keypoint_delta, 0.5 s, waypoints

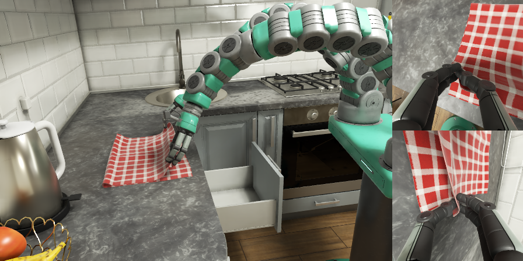R -141 420 1176, -69 70 -18, -69 -71 -13, 0, tips 0 -8 146, 12 6 148, -12 4 147. L -98 414 853, -44 81 -38, -36 24 90, 0, tips 0 4 146, 12 -1 147, -12 -6 148. Camera 1324, -2 36 93, 100 6 0

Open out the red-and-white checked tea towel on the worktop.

R508528503510510509508512508t500514494i500488495m500490496 L508532512527509486534509489t500487494i500509496m500513494
